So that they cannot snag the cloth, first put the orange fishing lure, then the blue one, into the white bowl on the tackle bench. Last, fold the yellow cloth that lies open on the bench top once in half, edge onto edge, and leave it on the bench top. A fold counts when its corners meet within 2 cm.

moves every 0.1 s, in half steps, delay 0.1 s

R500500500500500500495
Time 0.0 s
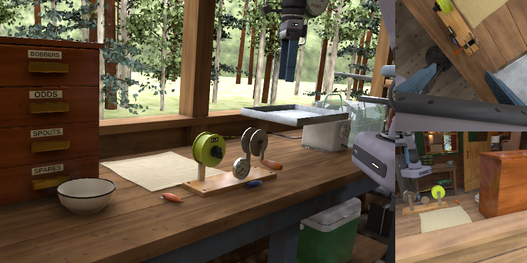C511 R571512540500600501508499600128e606441473

R504504482500502502500
R510508455500504502492
R508518430501508504500
R497532413501512506492
R478544415501512506500
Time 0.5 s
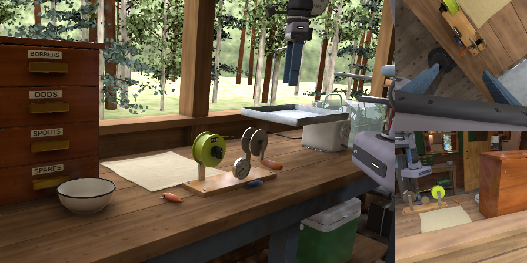C511 R572516529497600501513499599107e610439465

R455554428501512506493
R438562441499512506500
R429564451499510506493
R428564455501510506500
R428564455501510506493
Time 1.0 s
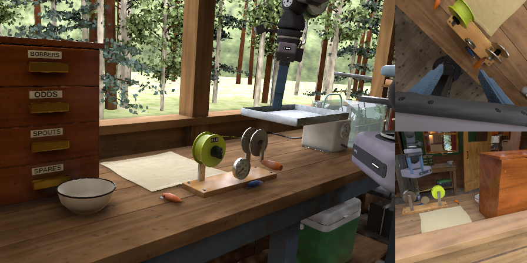C511 R557532512492600503523499597093e612437457

R426566454501510506500
R426566456502510509493
R425564458502510509500
R426564456501510506493
R426564456501510506500
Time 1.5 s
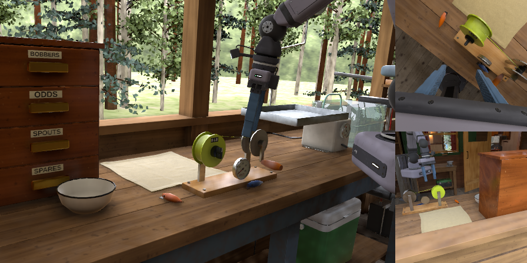C511 R537550499487599505533499594072e602439461

R423566458502510509493
R425564458502510509500
R425562460503510507492
R417560467503510507500
R413556478503510507493
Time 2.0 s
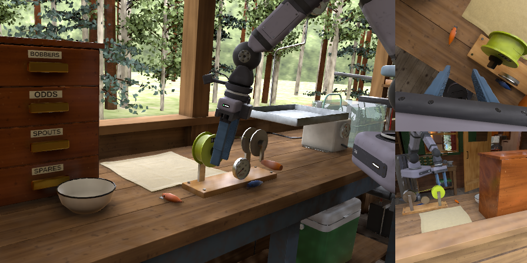C511 R516567488483598509542499591057e584446462

R407552493503512507500
R404546507502510509500
R417546512503508507500
R440548513501506504500
R462548512
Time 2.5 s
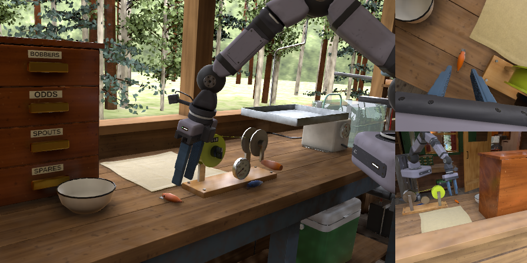C511 R493581487479597513551500586050e565462463

R479544512502500502497
R490528508502500502497
R497512503
hold
R500500500
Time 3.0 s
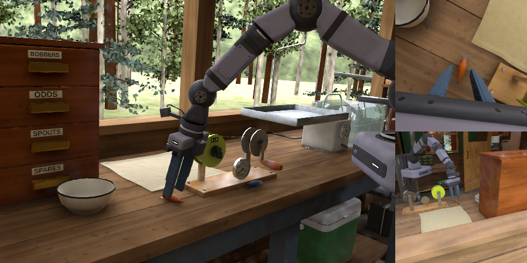C511 R488589489478597513551500586047e559470465

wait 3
R500502502
R497506503
R495508503
R495510503
R495510503
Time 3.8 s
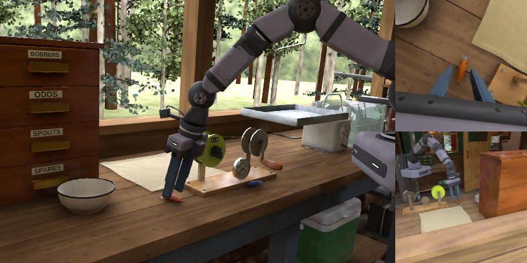C511 R488590489478597513551500586047e558471465

R495508505
R495508505
R495510503
R495510503
R495510503
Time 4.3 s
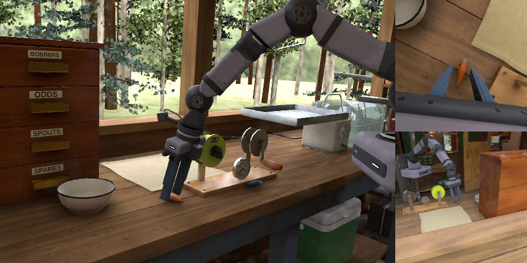C511 R486593490478597513551500586047e556473466

R495508503
R498508502
R498510502
R498510502
R498510502
